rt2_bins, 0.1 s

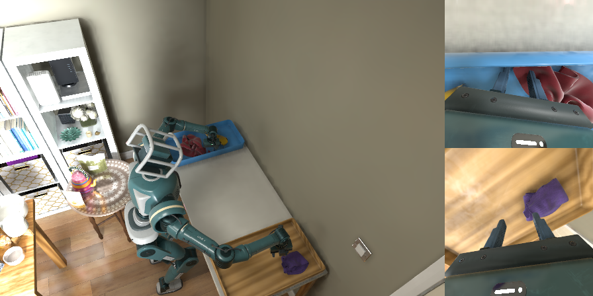R 559 -478 889, 13 -3 -99, 96 -25 14, 56. L 492 418 779, -6 1 -100, -98 19 6, 37. Base. Camera -39 -993 2451, 28 62 -73, 93 -36 4

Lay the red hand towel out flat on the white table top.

0 128 128 128 128 128 128 124 127 128 128 128 129 128 179 128 128 128
